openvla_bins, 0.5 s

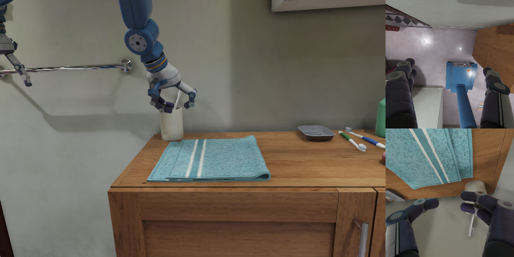R -38 -58 800, 35 70 62, -91 9 41, 36, tips 0 -28 130, 12 26 131, -12 26 131. L -592 -144 865, 5 97 25, 99 -2 -11, 126, tips 0 75 145, 12 -74 147, -12 -74 147. Camera 267, -5 -97 -25

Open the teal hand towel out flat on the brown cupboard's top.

142 157 104 67 105 147 74 128 128 128 128 128 128 128 128 128 128 128 128 128 128 128 255 128 128 128 128 128 128 128 128 128
